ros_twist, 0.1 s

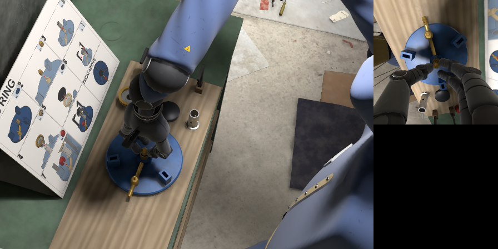R 534 130 77, 1 0 -100, 100 5 1, 10, tips 0 -17 177, 15 17 178, -15 15 178. Camera 103 640 1428, 26 -40 -88, -78 -63 6

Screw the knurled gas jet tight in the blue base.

twist: {linear: {x: -0.010, y: 0.009, z: -0.009}, angular: {x: 0.00, y: 0.00, z: -1.79}}
gripper: {position: 0.000}
thumb: {thumb_x: 0.000, thumb_y: 0.014, thumb_z: -0.012}
index: {index_x: 0.000, index_y: 0.000, index_z: 0.000}
middle: {middle_x: 0.000, middle_y: -0.008, middle_z: -0.010}
